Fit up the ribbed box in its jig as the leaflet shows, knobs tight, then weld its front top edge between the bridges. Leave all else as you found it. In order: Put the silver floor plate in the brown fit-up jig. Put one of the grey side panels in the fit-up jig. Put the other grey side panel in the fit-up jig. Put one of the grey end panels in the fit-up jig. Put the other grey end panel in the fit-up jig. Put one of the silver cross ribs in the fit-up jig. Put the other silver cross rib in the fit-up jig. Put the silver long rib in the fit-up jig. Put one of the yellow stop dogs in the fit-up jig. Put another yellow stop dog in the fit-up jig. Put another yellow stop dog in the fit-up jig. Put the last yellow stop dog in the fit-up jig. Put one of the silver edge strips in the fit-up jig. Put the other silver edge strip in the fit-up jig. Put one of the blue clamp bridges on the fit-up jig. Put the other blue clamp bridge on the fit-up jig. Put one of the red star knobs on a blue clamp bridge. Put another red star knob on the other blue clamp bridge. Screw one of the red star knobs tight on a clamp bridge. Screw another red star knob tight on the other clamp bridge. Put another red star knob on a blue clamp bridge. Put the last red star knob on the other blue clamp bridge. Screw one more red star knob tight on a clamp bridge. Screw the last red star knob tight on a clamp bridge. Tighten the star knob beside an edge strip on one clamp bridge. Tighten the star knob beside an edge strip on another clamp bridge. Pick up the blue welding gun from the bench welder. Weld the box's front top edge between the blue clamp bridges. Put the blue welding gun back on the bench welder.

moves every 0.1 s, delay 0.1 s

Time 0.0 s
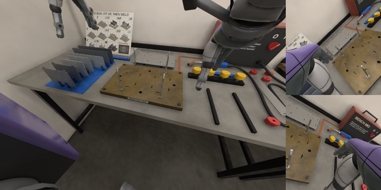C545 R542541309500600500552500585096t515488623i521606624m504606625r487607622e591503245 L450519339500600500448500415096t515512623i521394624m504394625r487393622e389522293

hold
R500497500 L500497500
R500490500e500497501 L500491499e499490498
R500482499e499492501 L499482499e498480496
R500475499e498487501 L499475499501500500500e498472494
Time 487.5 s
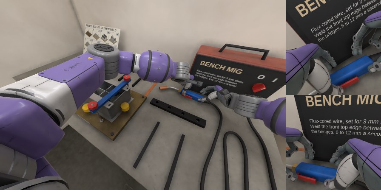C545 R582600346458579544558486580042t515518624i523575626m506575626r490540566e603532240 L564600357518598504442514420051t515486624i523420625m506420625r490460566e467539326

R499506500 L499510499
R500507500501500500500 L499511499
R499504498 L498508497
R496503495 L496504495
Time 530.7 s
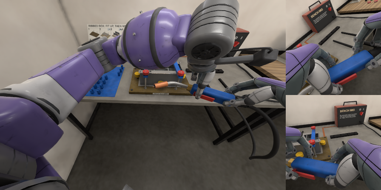C545 R568560303450581530550499587028t515525624i523568626m506569625r490543556e612513200 L549560313513599492450500414040t515483624i524427626m506428625r490457556e464535327

hold
R500499500499500500500 L500499500500500500500
R500498501501499498500 L500498501502500499500
R501496504503499496500 L501497504504500496500
R501493506506500494500 L501495507506500493500
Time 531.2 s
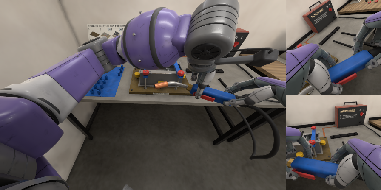C545 R568560304451582530549497587028t515525624i523568626m506569625r490543556e612512200 L549559313514599493450501413040t515483624i524427626m506428625r490457556e464535327

R501490509509500491500 L501494509509499490500
R502489510510499490500 L501493510511499489500
R502489510510499489500 L502494510511499489500
R502489510511499489500 L502495511511499489500
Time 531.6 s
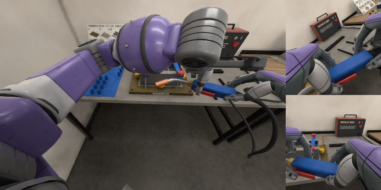C545 R570557308460583540547481586028t516525624i523568626m506569625r490543556e612513201 L550557317526596505452518414040t515483624i524427626m506428625r490457556e461537327

R501490510511499489500 L502495511510499489500
R500490510511499489500e501504505 L501495510511499488500
R500490509511499489500e501506505 L501496509511499488500
R500490508511499489500e501508505 L501496509511499488500
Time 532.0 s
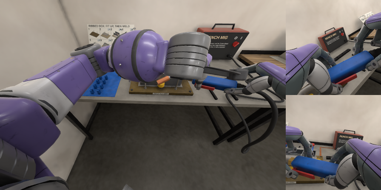C545 R571553313473581552540460582028t516525624i523568626m506568625r490543556e613516203 L551555322541589521458539418040t515483624i524427626m506427625r490457556e456540327

R500491508511499489500e500508507 L501497509511499489500
R499492508511499489500e501508507 L501497509511499489500e489509499
R499493507511499489500e501509506 L501498508511499489500e491510498
R499492506512499489500e501509506 L501497508511499488500e492512497
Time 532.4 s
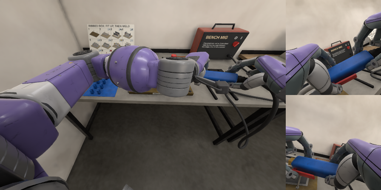C545 R571549317485575564531442575028t516525624i523567626m506568625r490543556e613519205 L552553327554576535468557425040t515482624i524427626m506427625r490457556e452544326

R499493506511499490500e501510506 L501499508511499488500e492515497
R498494506511499489500e500511507 L501499508511499488500e494516496
R498494506511499489500e500511507 L501498508511499489500e495514496
R498494506512499489500e500511507 L501499508512499489500e496514496
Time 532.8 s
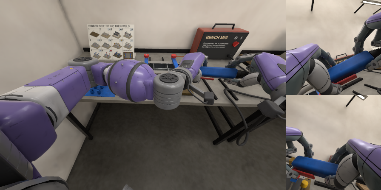C545 R571546320495565576519426565027t517525624i523567626m506568625r490543556e614524207 L553551330565560547480573435040t514482624i524427626m506427625r490457556e449550325

R498495505511499489500e500512507 L501500507512499488500t502486498e497514496
R497497504511499489500e500512506 L501501506511499488500e498515495
R497496504511499489500e499512506 L501500506511499488500e500514495
R497497504512499489500e499512507 L501500507511499488500e501513495
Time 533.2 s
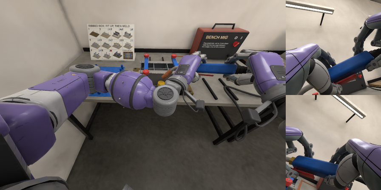C545 R571544323504552585504415552027t517525624i523567625m506567625r490543556e614528209 L554551334573540556494585447040t514482624i524427626m506427625r490457556e447556323

R497498504511499489500e499512507 L501501507511499489500e503513495
R497498503511499489500e499511507 L500502506511499489500e504512495
R496499502511499489500t506538484i498481494m499484493 L500502505512499488500t503486498e506512496
R496499502512499489500 L500502505512499488500e508511496
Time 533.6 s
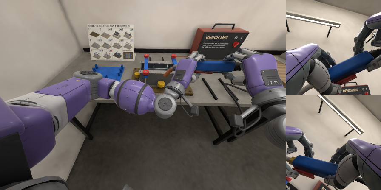C545 R571543325510537592489408538027t518524624i523567625m506567625r490543556e613533212 L554550337576518562509592461040t514482624i524427626m506426626r490457556e448561321

R496500502512499489500 L501502506511499488500e510511496
R496500502511498489500 L501502506511499488500e512510495
R496501502511498490500 L501503505511498488500e514509495
R496502502511499490500 L500503505511498488500
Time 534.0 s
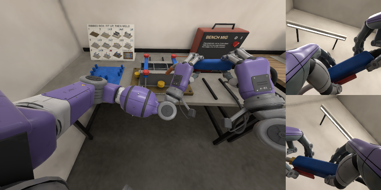C545 R569542326512519597473406522027t517524624i524567626m506567625r490543556e613538214 L554550339577495564525594477040t514482624i524427626m506426626r490457556e451565320

R496503501511499489500 L500503505511499488500
R495503501511499489500t505538484 L500503505511499488500t504486498i499506499m500506499
R495503501512499489500 L500503505511498488500
R496503501511499490500 L501503505510498489500
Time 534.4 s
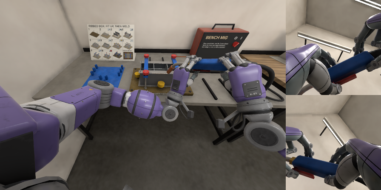C545 R568543327512502599458410507027t517524624i524567626m506567625r490543556e612542217 L554552341573472563541591492040t514481624i524427626m507426626r490457556e458569317

R497502501509499491500e497502510 L501502504509499491500
R497501500506499494500 L500500502506500494500
L500499501
hold
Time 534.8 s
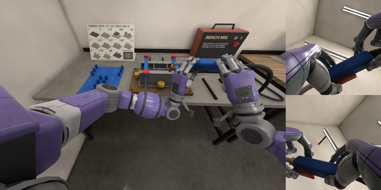C545 R567544327510487599446416495027t517524624i524567626m506567625r490543556e610543220 L553552342568456559552586504040t515481624i524426626m507426626r490457556e464572315

hold
hold
hold
Rt504538484m500485493
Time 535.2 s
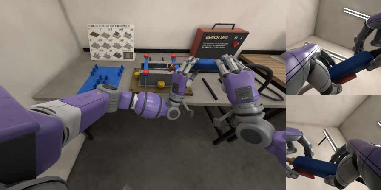C545 R567544327510487599446416494027t517524624i524567626m506567625r490543556e610543221 L553552342568455559552585505040t515481624i524426626m507426626r490457556e464572315

hold
R499501501500500500500 L501501501500499498500
R499504503500500498500 L501505503500499497500
R498507505500500497500 L501507505499500497500
R498507506499500497500 L501508506499500497500
R498507505499500498500 L501507505499500497500t505486498i499507499
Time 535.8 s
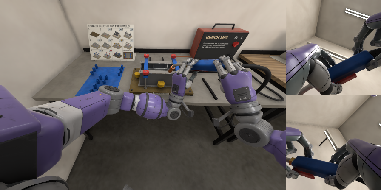C545 R566545328509487599444418494027t517525624i524567626m506567625r490543556e610544222 L553554343566454559554584505040t515481624i524426626m507426626r490457556e466573314

R499507505500500498500 L501507505500500496500
R499505504500500498500 L501505504
R499502502
hold
